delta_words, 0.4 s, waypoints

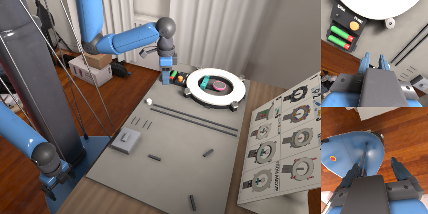R -370 839 416, 0 100 0, -47 0 -88, 94. L 37 549 755, 4 100 0, 0 0 -100, 29. Base. Camera 1393, 2 69 73, 100 -3 0

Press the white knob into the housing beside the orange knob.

R right 0 L left 64 down 13 near 67 cw 7 tipleft 2 B500500500
